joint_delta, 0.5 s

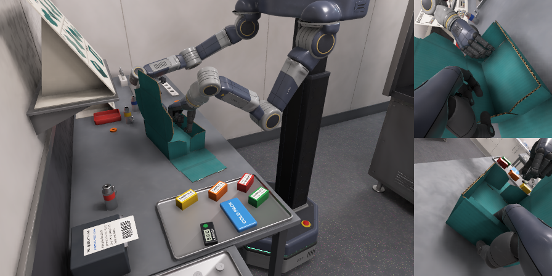R joints 27 64 -69 45 101 -85 -92, 554 -127 26, -3 12 -99, -21 97 12, 3, tips 15 43 120, 20 62 125, 4 61 125, -12 61 120, -28 60 109. L joints -10 37 12 87 29 -100 -74, 546 89 102, 26 1 -97, -20 98 -4, 16, tips 15 -24 107, 18 -66 107, 7 -45 68, -10 -41 60, -22 -40 54. Torso joints 603. Base. Camera 841 925 570, -37 -79 -50, -89 45 -4

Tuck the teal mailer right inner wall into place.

R500500500499500500499497t505519491i499480492m501490496r500499500l500498500 L423415550651515573716512t500509500i498488501m500501506r500500504l500501505 B500500500
